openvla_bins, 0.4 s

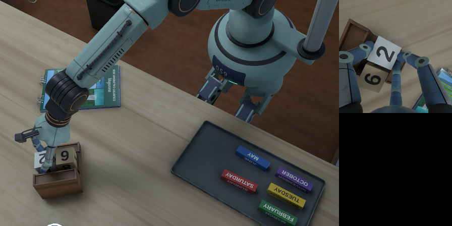R -341 104 1001, -43 61 67, -18 -78 59, 31, tips 0 -53 148, 7 6 146, -6 6 146. Base. Camera 967, 0 -58 -82

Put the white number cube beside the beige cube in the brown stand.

131 128 131 124 122 133 29 128 128 128 128 128 128 128 128 128 128 128 128
